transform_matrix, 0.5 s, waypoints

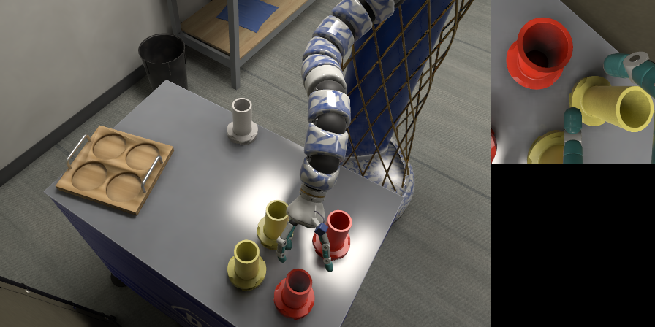R 737 -590 203, 56 -32 -77, -50 -87 0, 93, tips 0 -89 145, 33 18 146, -33 19 147. Camera 1090 -746 1115, -57 7 -82, 13 99 -1
matrix: 0.662 -0.499 0.559 0.737 -0.385 -0.866 -0.318 -0.590 0.643 -0.005 -0.766 0.203; gripper: 0.093; thumb: 0.000 -0.089 0.145; index: 0.033 0.018 0.146; middle: -0.033 0.019 0.147

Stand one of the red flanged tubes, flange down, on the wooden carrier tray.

matrix: 0.663 -0.499 0.558 0.769 -0.380 -0.867 -0.323 -0.607 0.644 0.002 -0.765 0.122
